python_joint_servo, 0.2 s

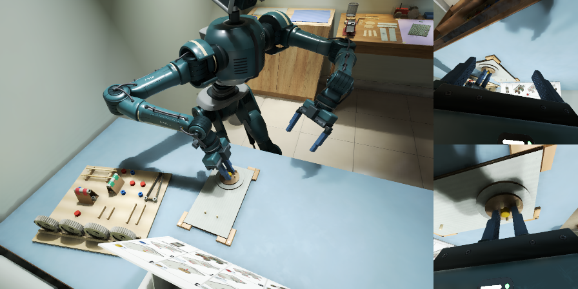R joints 94 94 -107 127 80 -56 6, 381 -348 39, 36 20 -91, -48 88 0, 24. L joints 86 11 -82 76 105 -68 -40, 485 -107 127, -10 -56 -82, 98 -18 0, 110. Torso joints 333. Base. Camera 825 -676 712, -61 40 -69, 61 79 -9
right.servo_j([1.640, 1.632, -1.860, 2.213, 1.394, -0.971, 0.110])
right.gripper.move(0.024)
left.servo_j([1.500, 0.191, -1.430, 1.318, 1.841, -1.195, -0.691])
left.gripper.move(0.110)
torso.move(0.333)
base.move(0.000, 0.000, 0.000)

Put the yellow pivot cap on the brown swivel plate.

right.servo_j([1.635, 1.631, -1.864, 2.207, 1.393, -0.967, 0.106])
right.gripper.move(0.031)
left.servo_j([1.500, 0.189, -1.430, 1.315, 1.841, -1.196, -0.691])
